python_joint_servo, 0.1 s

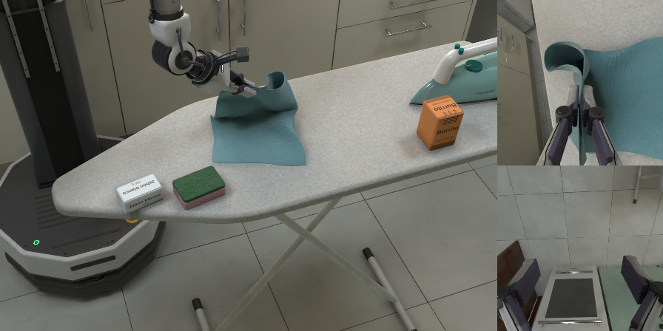R joints 121 0 69 0 -53 0, 680 -248 1124, 0 0 -100, 0 100 0, 96. L joints 110 4 97 -76 -50 -50, 516 430 986, -9 73 -68, 87 -27 -41, 3. Torso joints 828. Camera 1566 68 1917, -65 22 -73, 33 94 0
right.servo_j([2.119, -0.001, 1.196, 0.000, -0.920, 0.001])
right.gripper.move(0.096)
left.servo_j([1.912, 0.064, 1.695, -1.325, -0.876, -0.869])
left.gripper.move(0.003)
torso.move(0.828)

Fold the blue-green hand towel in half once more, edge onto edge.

right.servo_j([2.118, 0.000, 1.194, 0.000, -0.922, 0.000])
left.servo_j([1.801, 0.019, 1.460, -1.167, -0.977, -1.182])
left.gripper.move(0.000)
